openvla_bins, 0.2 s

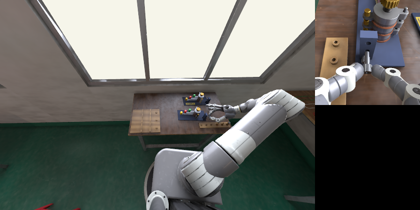R 461 96 900, -76 31 57, 8 -83 56, 9, tips 0 -18 176, 30 97 176, 0 15 178, -30 97 176. Base. Camera 1596, 0 -59 -81

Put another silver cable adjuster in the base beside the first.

127 128 128 128 128 128 0 128 128 128 128 128 128 128 128 128 128 128 128 128 128 128
